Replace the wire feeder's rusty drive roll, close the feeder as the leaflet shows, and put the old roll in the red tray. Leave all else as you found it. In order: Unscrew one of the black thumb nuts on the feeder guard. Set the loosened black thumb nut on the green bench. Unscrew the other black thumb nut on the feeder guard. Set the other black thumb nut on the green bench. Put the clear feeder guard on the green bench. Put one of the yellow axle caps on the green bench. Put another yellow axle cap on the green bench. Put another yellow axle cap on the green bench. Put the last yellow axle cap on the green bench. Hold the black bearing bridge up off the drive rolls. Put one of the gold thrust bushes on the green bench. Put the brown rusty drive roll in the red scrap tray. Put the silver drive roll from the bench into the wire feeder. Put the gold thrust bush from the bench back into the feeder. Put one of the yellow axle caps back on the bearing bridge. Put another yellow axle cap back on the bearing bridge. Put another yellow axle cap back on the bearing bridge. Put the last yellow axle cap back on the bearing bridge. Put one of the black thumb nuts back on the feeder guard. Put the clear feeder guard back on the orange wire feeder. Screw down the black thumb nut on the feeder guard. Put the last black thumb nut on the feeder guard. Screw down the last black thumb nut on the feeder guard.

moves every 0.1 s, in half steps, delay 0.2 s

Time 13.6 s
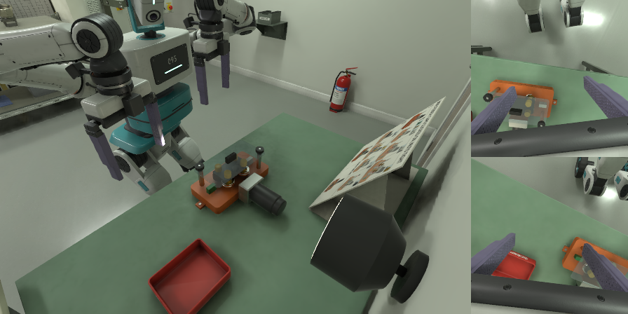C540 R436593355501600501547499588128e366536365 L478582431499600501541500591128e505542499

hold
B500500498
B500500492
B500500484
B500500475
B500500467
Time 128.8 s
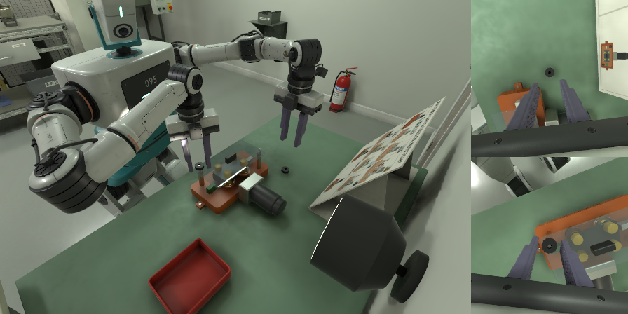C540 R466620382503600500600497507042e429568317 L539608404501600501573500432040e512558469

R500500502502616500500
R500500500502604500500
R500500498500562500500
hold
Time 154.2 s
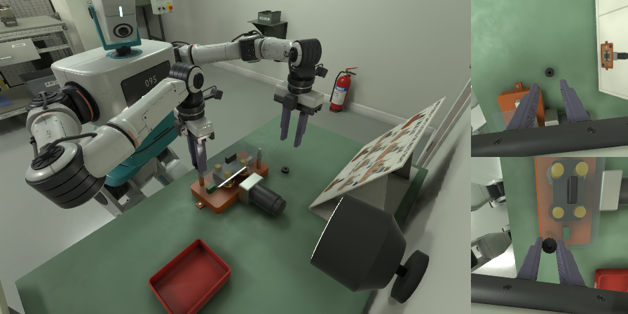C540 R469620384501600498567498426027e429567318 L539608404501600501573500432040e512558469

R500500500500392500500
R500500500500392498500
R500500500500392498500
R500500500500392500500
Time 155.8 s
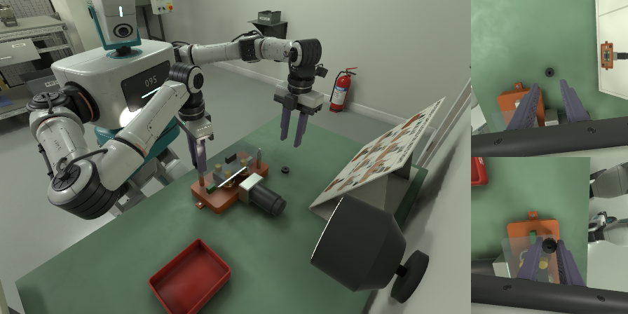C540 R469620375500600502445498583027e432576319 L539608404501600501573500432040e512558469

R500498500e500490500
R500496500e495484495
hold
hold
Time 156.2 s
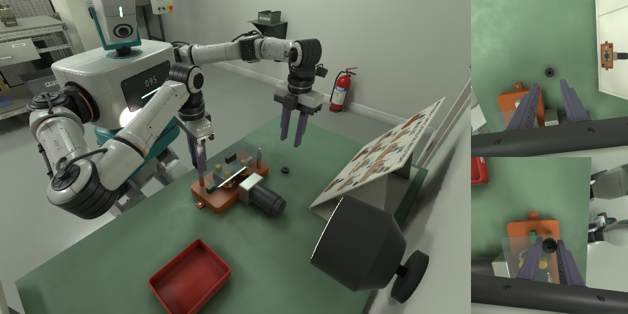C540 R469620375500600502445498583027e431574319 L539608404501600501573500432040e512558469

hold
hold
R500500500500500500515
hold
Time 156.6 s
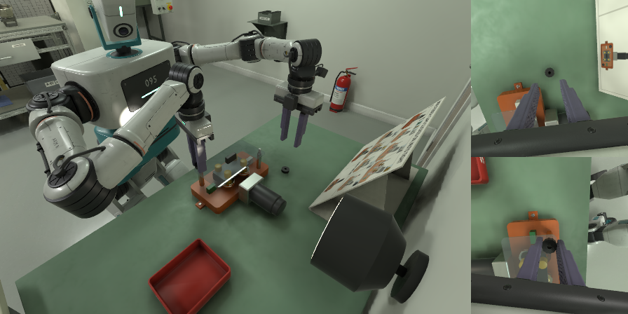C540 R469620375500600502445498583027e431574319 L539608404501600501573500432040e512558469

hold
hold
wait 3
R500500500500526500500
R500500500500574500500
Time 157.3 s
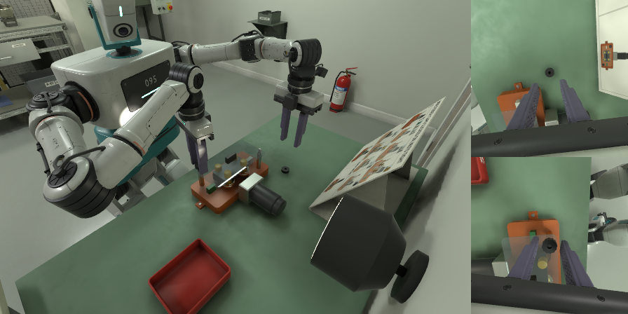C540 R469620375500600502445498583042e431574319 L539608404501600501573500432040e512558469

R500500500500606500500
R500500500502616500500
R500500500502618500500
R500500500500616502500
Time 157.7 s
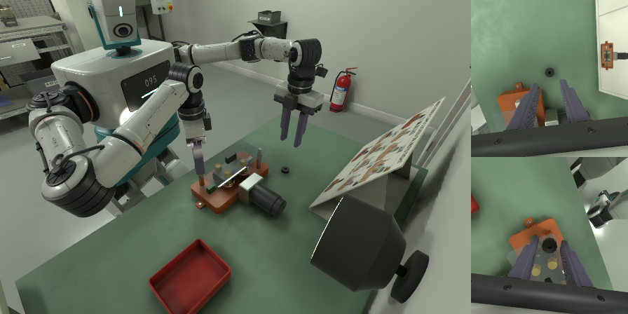C540 R467620376502600502501498600042e431572318 L539608404501600501573500432040e512558469

R500500500500616502500
R500500500502616500500
R500500500502616500500
R500500500500616500500
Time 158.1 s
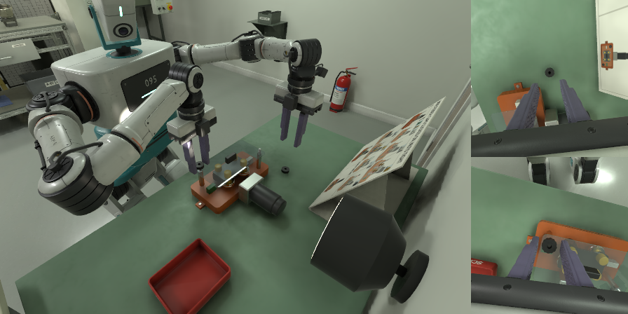C540 R465620379502600500579498561042e430570318 L539608404501600501573500432040e512558469

R500500500500616500500
R500500500500616500500
R500500500502616500500
R500500500502616500500
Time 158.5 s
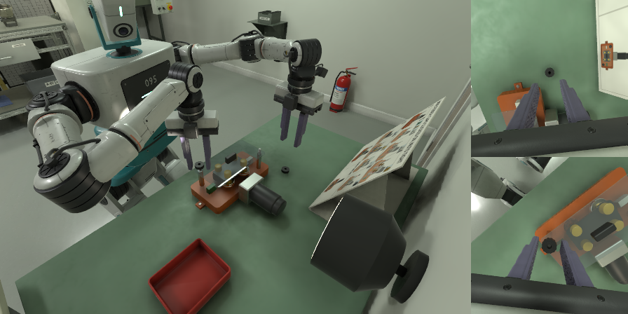C540 R467620383502600499597498477042e430568318 L539608404501600501573500432040e512558469

R500500500500590500500
R500500500500542500500
R500500500500510500500
hold
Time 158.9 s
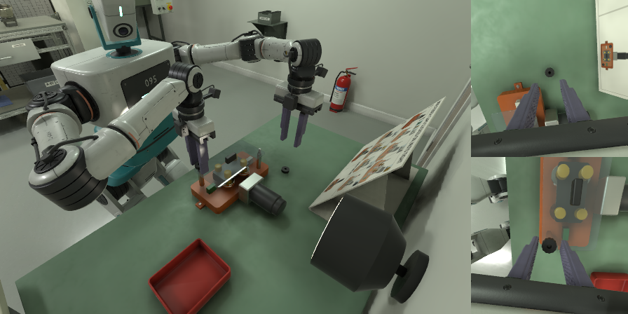C540 R470620384501600498556498417042e430567318 L539608404501600501573500432040e512558469

hold
hold
R500500500500500500496
hold
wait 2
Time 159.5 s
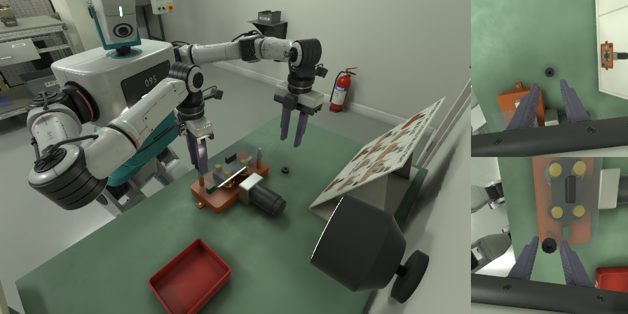C540 R470620383501600498555498417042e430567318 L539608404501600501573500432040e512558469

R500500500500500500496
hold
R500500500500500500496
hold
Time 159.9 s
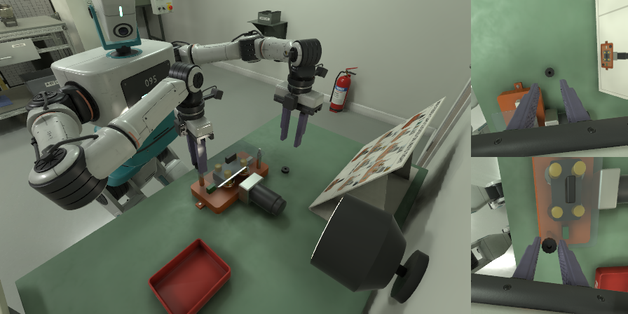C540 R470620383501600498555498417034e430567318 L539608404501600501573500432040e512558469

R500500500500500500496
hold
R500500500500500500496
hold
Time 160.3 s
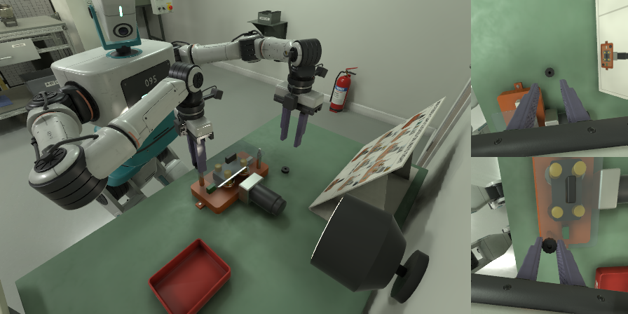C540 R470620384501600498555498417027e430567318 L539608404501600501573500432040e512558469

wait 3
R500500500500500500505
hold
hold
R500500500500476500500
R500500500500430500500
R500500500500400500500
R500500500500392500500
R500500500500392500500
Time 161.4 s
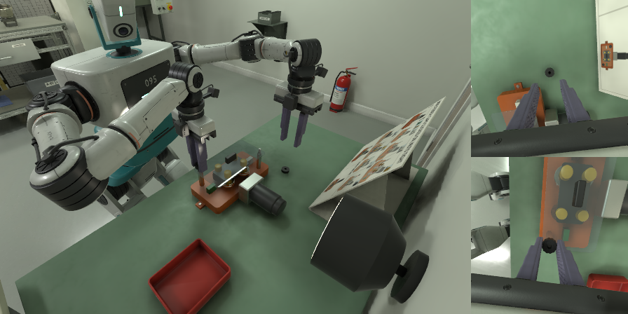C540 R468620383501600498581498441027e430568318 L539608404501600501573500432040e512558469

R500500500500392500500
R500500500500392498500
R500500500498392498500
R500500500498392500500
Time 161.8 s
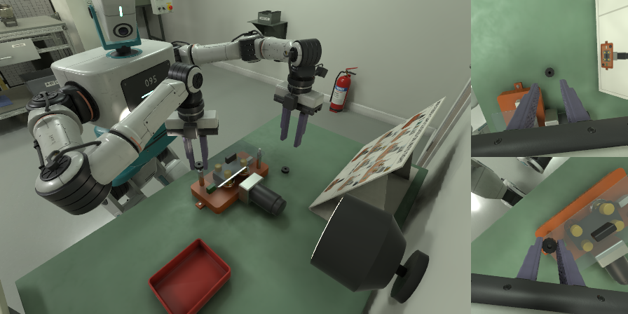C540 R466619381503600500598497520027e430571318 L539608404501600501573500432040e512558469

R500500500498390500500
R500500500500390500500
R500500500500392500500
R500500500498392500500
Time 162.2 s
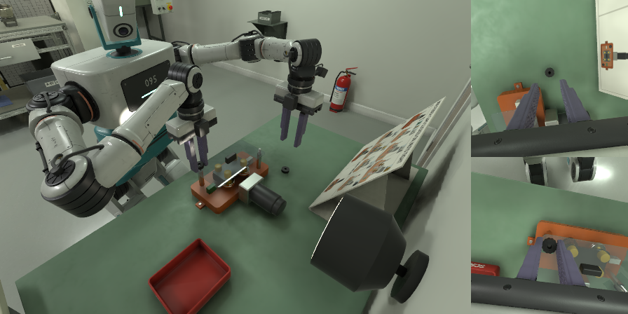C540 R466620378502600501550498586027e431574319 L539608404501600501573500432040e512558469

R500500500498392500500
R500500500500392500500
R500500500500416500500
R500500500500460498500
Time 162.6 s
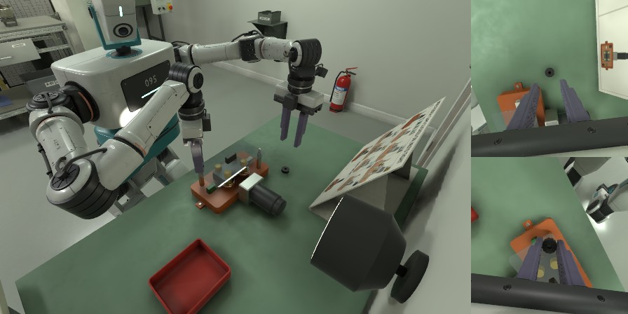C540 R468619375500600502470498595027e432576319 L539608404501600501573500432040e512558469

hold
hold
R500498500500500500500e497492496
R500496500e497488496
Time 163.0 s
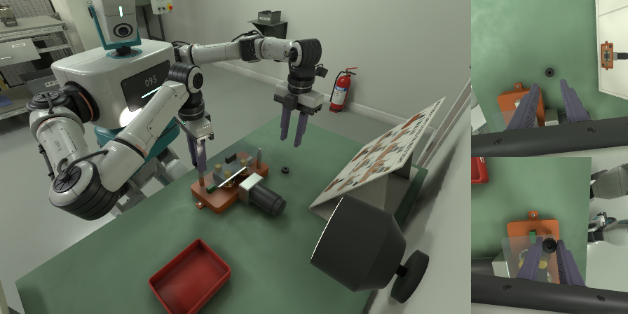C540 R469619375501600503445498583027e432576319 L539608404501600501573500432040e512558469

Re498488498
hold
R500502500
hold
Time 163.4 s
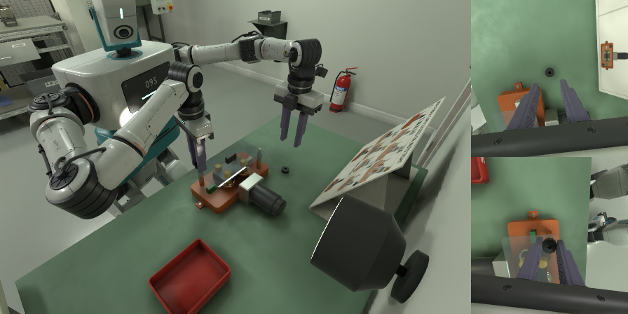C540 R469619375501600502445498583027e431574319 L539607404501600501573500432040e512558469

hold
hold
R500498500
hold
R500498500e497488496
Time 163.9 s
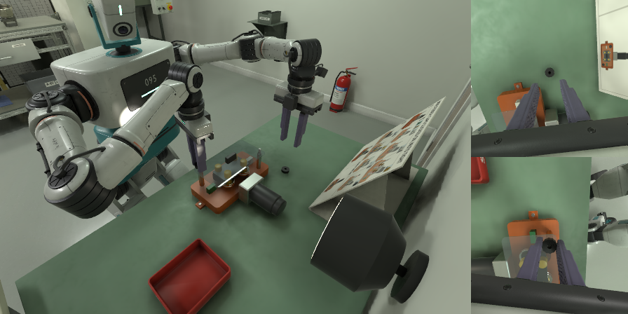C540 R469619375501600502445498583027e431574319 L539608404501600501573500432040e512558469

Re495484497
hold
Re495488497
R500498500
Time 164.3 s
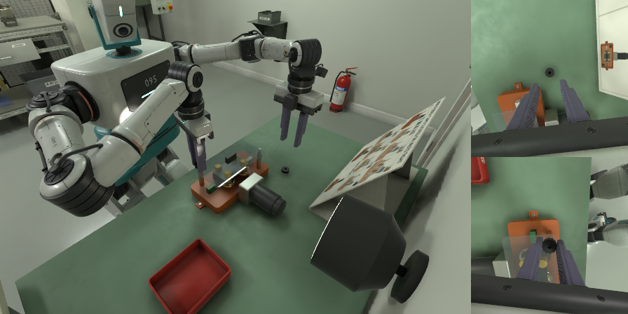C540 R469619375501600502445498583027e431572318 L539608404501600501573500432040e512558469

Re498490498
hold
hold
Re498494498
